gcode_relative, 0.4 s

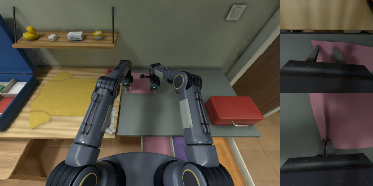R 650 -101 794, 0 0 -100, 100 -9 0, 5. L 678 95 800, 0 0 -100, 100 -9 0, 46. Base. Head 0 52. Camera 49 0 1536, 61 0 -79, 0 -100 0

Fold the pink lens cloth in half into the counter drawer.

T1 G91 G1 X0.0 Y0.0 Z0.0 A0.0 B0.0 C0.0 S6.3
T2 G91 G1 X-1.5 Y-1.3 Z-4.5
